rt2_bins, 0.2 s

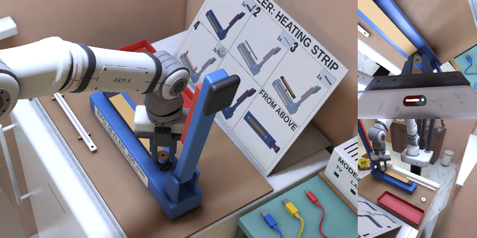R 581 -29 103, 0 -4 -100, 71 -70 2, 24. Base. Camera 73 -575 1077, 46 46 -76, 75 -66 6

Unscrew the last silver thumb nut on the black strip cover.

0 128 128 128 129 130 212 255 128 128 128
